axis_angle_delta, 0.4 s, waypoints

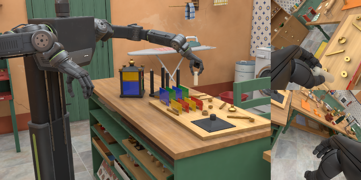R 416 -342 301, 0 0 -100, 94 34 0, 40, tips 13 13 104, 18 66 105, 3 66 106, -10 66 102, -23 68 92. L 508 525 203, 1 0 -100, -87 -49 0, 15, tips 13 -24 105, 20 -51 105, 5 -53 105, -9 -36 47, -18 -35 43. Base. Camera 1060 -1078 572, -49 83 -26, 86 50 -3

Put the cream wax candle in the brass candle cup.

right position: 0.0 0.0 0.0; gripper: 4.0; thumb: 0.0 0.0 0.0; index: 0.0 0.0 0.0; middle: 0.0 0.0 0.0; ring: 0.0 0.1 0.0; little: 0.0 0.0 0.0
left position: -14.7 10.5 4.6; rotation: -0.05 0.01 1.00 12.8; gripper: 0.1; thumb: 0.2 -1.3 -0.3; index: -0.1 0.7 -0.3; middle: 0.0 0.5 -0.2; ring: 0.0 0.0 0.0; little: 0.0 0.0 0.0
base: 0.0 0.0 0.0
